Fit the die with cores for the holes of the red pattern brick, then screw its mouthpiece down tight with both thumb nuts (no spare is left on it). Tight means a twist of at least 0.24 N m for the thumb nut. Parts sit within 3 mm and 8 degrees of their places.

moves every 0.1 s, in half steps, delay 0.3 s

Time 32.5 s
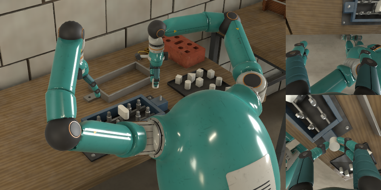C535 R514764650501600500488500599017t500483645i512516647m488518646e582709673 L453717551500600500584500555126t500575645i512426647m488426647e453696487

R422496447502466501500e419496461
R423496446499466502500
R423498449499468502500
R424506451500468500500
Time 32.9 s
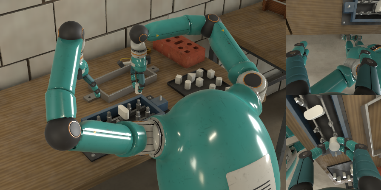C535 R499764640501600500467500594017t500483645i512516647m488518646e567710669 L453717552500600500584500555126t500575645i512426647m488426647e453696487

R428510455502476501500
R439524458
R455532469
R475534483
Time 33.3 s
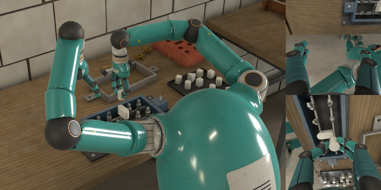C535 R480765628501600500443501582016t500483645i512516647m488518646e547712655 L453717552500600500584500555126t500575645i512426647m488426647e453695486

R492528494
R498516499499498502500
R500506500
hold
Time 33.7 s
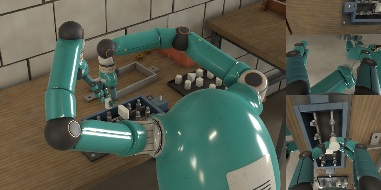C535 R472770622501600501441500581016t500483645i512516647m488518646e541715650 L453717551500600500584500555126t500575645i512426647m488426647e453695486

hold
hold
hold
hold
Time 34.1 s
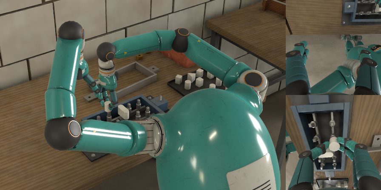C535 R472773622500600500440500580016t500483645i512516647m488518646e541716651 L453717551500600500584500555126t500575645i512426647m488426647e453695486

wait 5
R501500498502500501500
R504502498503500503500
R505504497505500504500
R504504498
R501506498
R500508500
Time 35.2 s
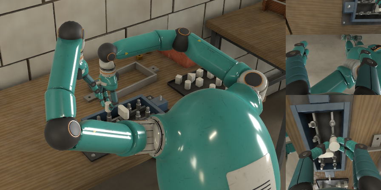C535 R472773622499600501440498580016t500483645i512516647m488518646e541716651 L453717551500600500584500555126t500575645i512426647m488426647e453695486

R500512500
R500512500
R500512500
R499512502
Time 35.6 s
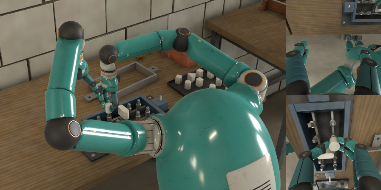C535 R473775622498600502440497580016t500483645i512516647m488518646e542716652 L453717551500600500584500555126t500575645i512426647m488426647e453695486

R499512502t500519492m500483493
R500512500
R500512500
R500510500
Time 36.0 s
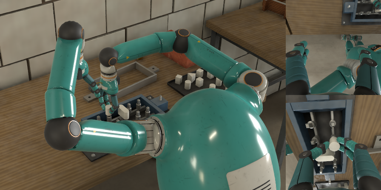C535 R473777622498600502440497580016t500483645i512516647m488518646e542718652 L453717551500600500584500555126t500575645i512426647m488426647e453695486

R500508500
hold
hold
Rt500516494i500487495m500487495
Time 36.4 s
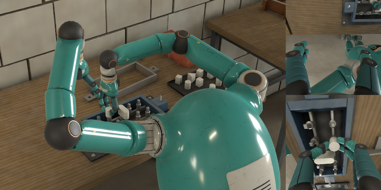C535 R473780622498600502440497580016t500483645i512516647m488517646e542719652 L453717551500600500584500555126t500575645i512426647m488426647e453695486

Rt500506498i500495498m500495498
Rt500499500i500501500m500501500
Rt500498500i500502500m500502500
Rt500497500i500503500m500503500
Rt500496500i500504500m500504500
Rt500490500i500511500m500510500
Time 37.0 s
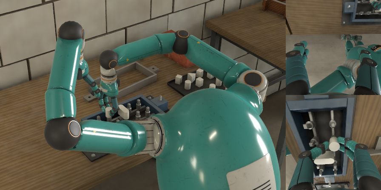C535 R473780622498600502440497580020t500481645i512518647m488519646e541719652 L453717551500600500584500555126t500575645i512426647m488426647e453695486

Rm500508500
Ri500506500m500505500
hold
hold
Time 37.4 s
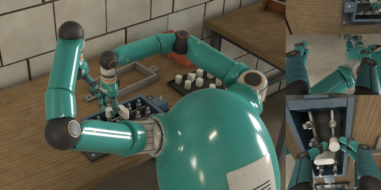C535 R473780622498600502440497580034t500474645i512525647m488526646e541719652 L453717551500600500584500555126t500575645i512426647m488426647e453695486

R500492500498500499500
R502484501495500496500
R502468501
R507454503
R529450518500502500500
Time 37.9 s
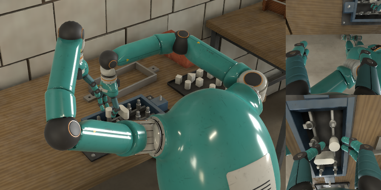C535 R473779622499600501440498580041t500470645i512529647m488529646e541719652 L453717551500600500584500555126t500575645i512426647m488426647e453695486

R554460535501504498500e550470540
R569476545500506500500
R575492547498506499500
R578496547498508499500
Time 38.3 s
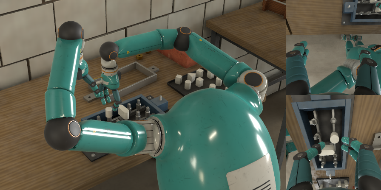C535 R475771623500600500441500580041t500470645i512529647m488529646e544715654 L453717551500600500584500555126t500575645i512426647m488426647e453695486

R582504545500508497500
R582502548501508498500e581494542
R581502547500508500500
R582502548500508500500
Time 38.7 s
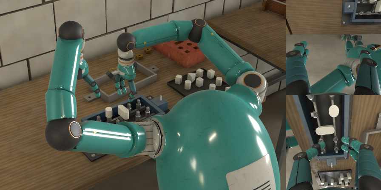C535 R491768633500600500445500583041t500470645i512529647m488529646e559713665 L453717551500600500584500555126t500575645i512426647m488426647e453696487

R584506549500508497500
R579502548500508497500
R579502545498508499500e590498513
R581502547500508500500 Le501496498
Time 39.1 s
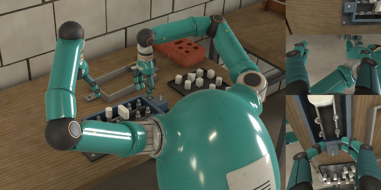C535 R509768643499600501450499586041t500470645i512529647m488529646e578712673 L453717551500600500584500555126t500575645i512426647m488426647e453696487

R583502546500510500500
R582500548500508500500
R584508549500508497500
R582504551501508498500
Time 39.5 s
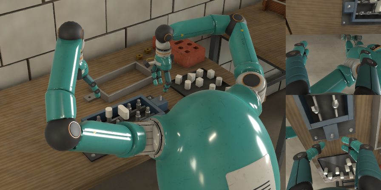C535 R527769654500600500455500589041t500470645i512529647m488529646e598712677 L453717551500600500584500555126t500575645i512426647m488426647e453696487

R584504549500508500500
R583504546498508499500
R583502546500508497500
R581504547501508498500
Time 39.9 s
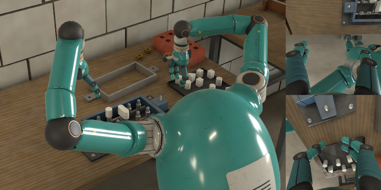C535 R544770664500600501461499592041t500470645i512529647m488529646e619713675 L453717552500600500584500555126t500575645i512426647m488426647e453696486

R579506548500508500500
R579512548500508500500
R578520547501508498500
R564534538
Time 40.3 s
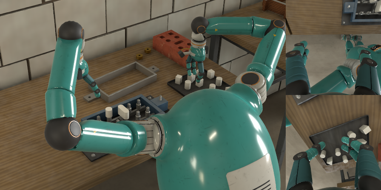C535 R562770674500600500466500594041t500470645i512529647m488529646e637715668 L453717552500600500584500555126t500575645i512426647m488426647e453696486

R546546529
R526546518500500500500
R511538506
R503526500
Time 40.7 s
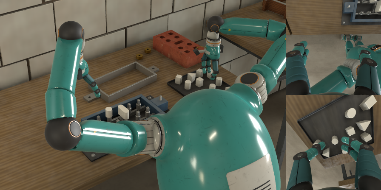C535 R579775684500600500471500596041t500470645i512529647m488529646e649715661 L453717551500600500584500555126t500575645i512426647m488426647e453696486

R500512500
hold
hold
hold
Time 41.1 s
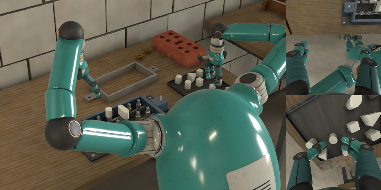C535 R582784686500600500471500596041t500470645i512529647m488529646e651717659 L453717551500600500584500555126t500575645i512426647m488426647e453696486

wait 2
R500504497
R500510497
R503516497
R503522497
R503526500
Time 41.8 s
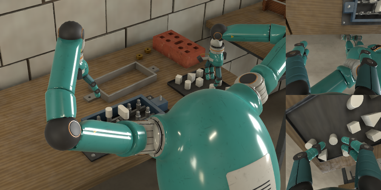C535 R582784686500600500471500596041t500470645i512529647m488529646e651717659 L453717551500600500584500555126t500575645i512426647m488426647e453696486

R502526501
R500522500
R500518500
hold
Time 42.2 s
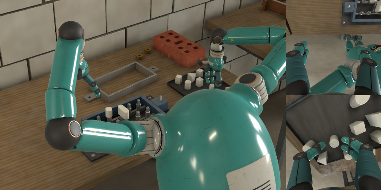C535 R583789686500600500471500596041t500470645i512529647m488529646e652718660 L453717551500600500584500555126t500575645i512426647m488426647e453696486

R500504500
hold
hold
hold
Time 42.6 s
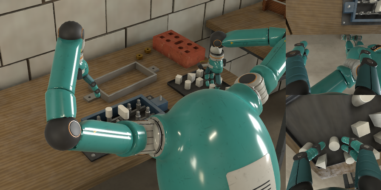C535 R583792686500600500471500596041t500470645i512529647m488529646e651718660 L453717551500600500584500555126t500575645i512426647m488426647e453696486

Rt500504500i500494500m500495500
hold
Rt500504500i500494500m500495500
Rt500504500i500494500m500495500
Rt500504500i500494500m500495500
Rt500504500i500494500m500495500
Rt500504500i500494500m500495500
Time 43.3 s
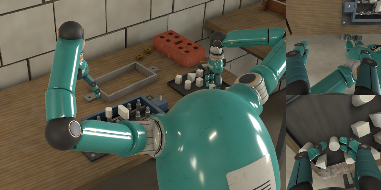C535 R583792686500600500471500596031t500474645i512523647m488524646e651718660 L453717551500600500584500555126t500575645i512426647m488426647e453696486

Rt500504500i500494499m500495500
Rt500499500i500499499m500495500
Rt500501500i500498499m500499500
Rt500509497i500492497m500495498
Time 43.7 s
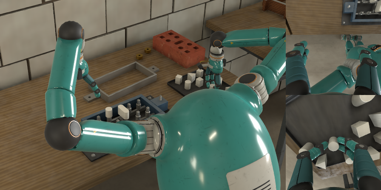C535 R583792686500600500471500596022t500479645i512517647m488518646e651718660 L453717551500600500584500555126t500575645i512426647m488426647e453696486

Rt500517494i500487496m500490496
hold
Ri500488496m500489496
hold
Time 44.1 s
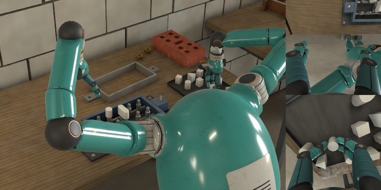C535 R583792686500600500471500596020t500479645i512516647m488516647e651718660 L453717551500600500584500555126t500575645i512426647m488426647e453696486

hold
R500492500
R501482498
R501466498
R500452497
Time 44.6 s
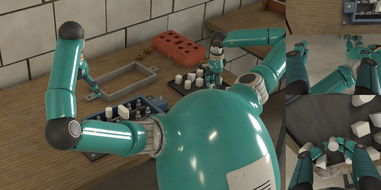C535 R583792686500600500471500596018t500480645i512515647m488516646e651718660 L453717551500600500584500555126t500575645i512426647m488426647e453696486

R495430496t500516494i500487495
R489418491500498500500t500518493i500486495m500487495
R472420480498494499500t500520492i500484494m500485494e484482507
R454432468498492499500t500520491i500483493
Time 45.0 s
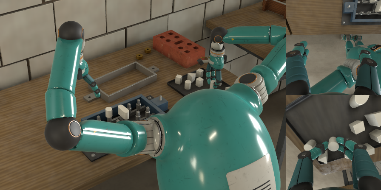C535 R583784685500600500471500596017t500480645i512515647m488516646e652716659 L453717551500600500584500555126t500575645i512426647m488426647e453696486

R437454457500492500500m500484493
R429476448500492500500
R426490446498494499500
R424496444499494502500
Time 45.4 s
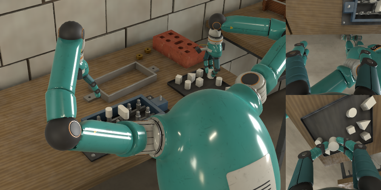C535 R575768680500600500467500594017t500481645i512515647m488516646e646713662 L453717551500600500584500555126t500575645i512426647m488426647e453696487

R424498444499492502500
R426496446500492500500e422492530
R427496447500492500500
R429498448499492502500
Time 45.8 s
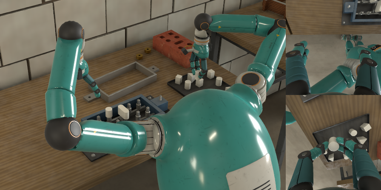C535 R559766668500600500462500593017t500481645i512515647m488516646e632713670 L453717552500600500584500555126t500575645i512426647m488426647e453696487

R429496445499492502500
R429496445500492500500
R427496444500492500500e407486505
R424496444499492502500
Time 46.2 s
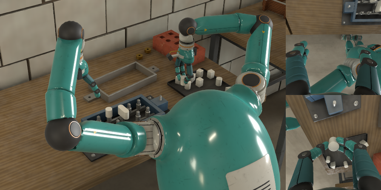C535 R543765657500600500457500590017t500481645i512515647m488516646e613711675 L453717551500600500584500555126t500575645i512426647m488426647e453696487

R424496444499492502500
R424500444500492500500
R427498444502492501500e411490480
R430498444500492503500
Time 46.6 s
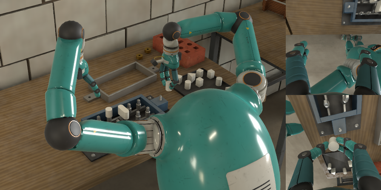C535 R529764646500600500452500588017t500481645i512515647m488516646e598709676 L453717551500600500584500555126t500575645i512426647m488426647e453695486

R431498442499494502500
R428496442500494500500
R427500444500492500500
R426502446499492502500e424496454
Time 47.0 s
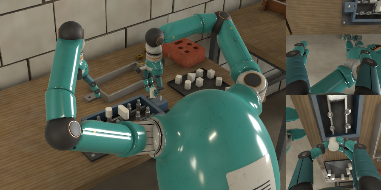C535 R513764634500600500447500585017t500481645i512515647m488516646e578708672 L453717552500600500584500555126t500575645i512426647m488426647e453696487

R426504446499492502500 Le498498499
R429508445502494501500e429504448
R436514452 Le501494496
R449536462
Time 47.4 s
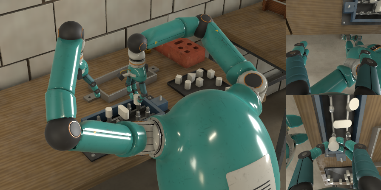C535 R498764621501600500442501582016t500481645i512515647m488516646e560708663 L453717552500600500584500555126t500575645i512426647m488426647e453696487

R465526477
R486538489
R496520499499500502500
R500508500
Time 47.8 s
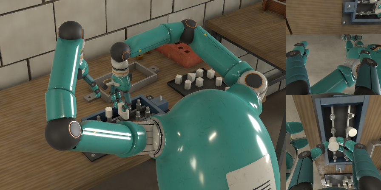C535 R483767611500600501440500580016t500481645i512515647m488515646e546708652 L453717551500600500584500555126t500575645i512426647m488426647e454695486

hold
hold
R500500500
hold
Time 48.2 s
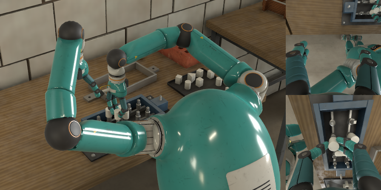C535 R482772610500600500440500580016t500481645i512515647m488515646e544712652 L453717552500600500584500555126t500575645i512426647m488426647e453696487

hold
R500500500500500503500
R500502497502500507500
R501504498
R501506498
R500508500
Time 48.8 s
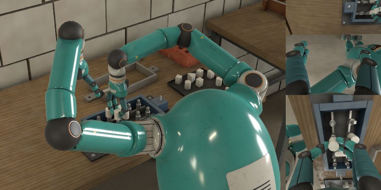C535 R482773610499600500440499580016t500481645i512515647m488515646e544712652 L453717551500600500584500555126t500575645i512426647m488426647e453696487

R498510499
R500512500
R500512500502500501500
R500512500
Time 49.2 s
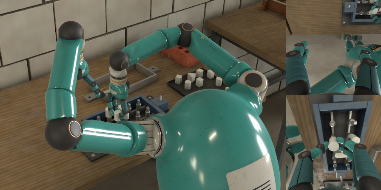C535 R482774609497600501440498580016t500481645i512515647m488515646e544712653 L453717551500600500584500555126t500575645i512426647m488426647e453696487

R500512500
R500512500t500514495i500488496m500489496
R500510500
R500510500
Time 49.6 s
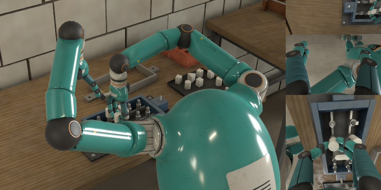C535 R482777610496600501440497580016t500481645i512515647m488515646e544713653 L453717551500600500584500555126t500575645i512426647m488426647e453696487

R500512500
R498510499
hold
R500502500t500516493i500487494m500488495
